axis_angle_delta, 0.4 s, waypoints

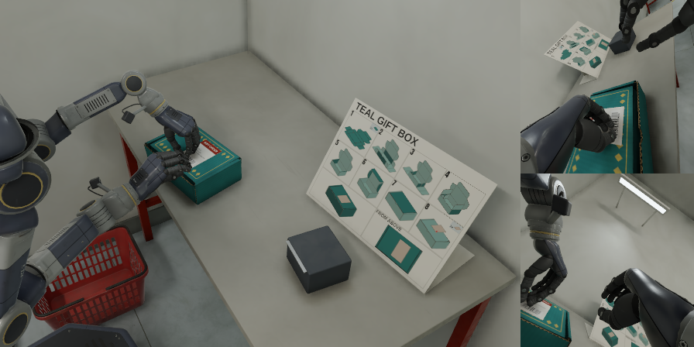R 458 -61 966, 91 0 -43, 43 0 91, 16, tips 15 32 124, 21 62 125, 4 62 125, -12 63 121, -27 65 109. L 543 71 888, 6 -4 -100, -55 83 -7, 4, tips 16 -37 124, 21 -56 126, 4 -57 125, -12 -56 122, -28 -59 109. Base. Camera 22 -927 1774, 47 59 -66, 78 -63 0

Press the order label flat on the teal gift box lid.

right position: 0.0 -0.1 0.0; rotation: 0.77 0.63 -0.09 0.5; gripper: 4.4; thumb: 0.0 -1.8 0.0; index: 0.0 1.7 0.0; middle: 0.0 1.7 0.0; ring: 0.0 1.2 0.0; little: -0.1 1.7 0.0
left position: -0.4 -0.1 -0.3; rotation: -0.88 0.47 -0.06 0.4; gripper: 3.6; thumb: 0.0 2.4 0.1; index: 0.0 -1.7 0.0; middle: 0.0 -1.5 0.0; ring: 0.0 -1.7 0.0; little: 0.0 -1.2 0.0
base: 0.0 0.0 0.0
